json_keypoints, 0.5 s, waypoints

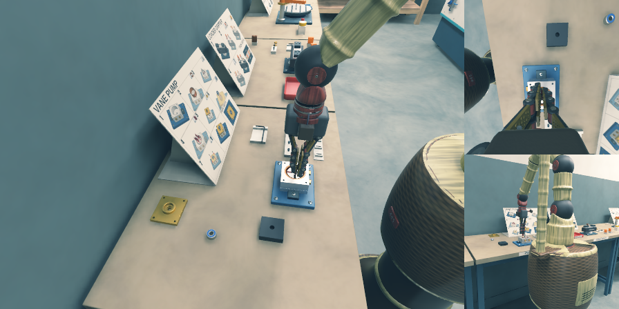R 488 -31 107, 1 0 -100, 100 -7 1, 3. Camera 585 487 613, 11 -73 -67, -99 -11 -4
{"arm": {"points": [486.9, -30.8, 227.2, 476.3, -30.0, 107.1, 499.0, -31.7, 107.3]}}

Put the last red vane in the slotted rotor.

{"arm": {"points": [487.4, -32.8, 204.2, 478.1, -32.0, 84.1, 498.0, -34.0, 84.2]}}
